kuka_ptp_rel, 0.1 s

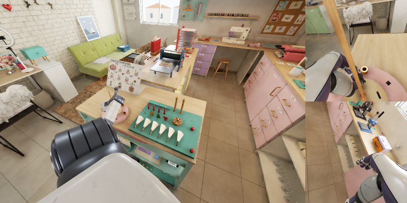R joints 102 40 -82 118 -112 102 -90, 514 -137 423, 0 0 -100, 96 -29 0, 96, tips 15 -12 123, 21 106 124, 4 106 125, -13 107 122, -28 104 102. L joints -8 31 44 81 -18 -84 112, 231 784 78, 19 40 -90, 83 -55 -7, 0, tips 15 -39 124, 24 -53 125, 6 -53 125, -10 -42 56, -22 -41 51. Torso joints 822. Head 51 42. Camera 103 65 720, 47 58 -67, 77 -63 0

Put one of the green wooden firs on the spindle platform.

L: PTP_REL {A1 0.13, A2 -0.06, A3 -0.14, A4 -0.30, A5 -0.13, A6 0.22, A7 0.17}
